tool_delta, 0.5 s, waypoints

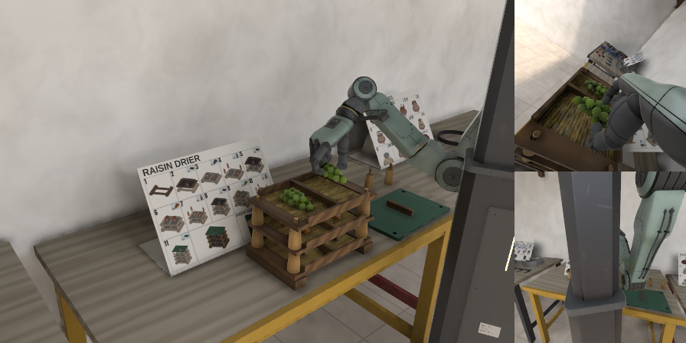R 204 553 1219, -7 99 -14, -79 -14 -60, 28, tips 22 23 130, 22 87 131, 8 54 76, -14 52 68. Base. Camera 782, 0 41 91, 100 -1 0

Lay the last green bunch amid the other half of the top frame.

R501502516500501497485t500504499i500496499m500500500r500500500 B500500500
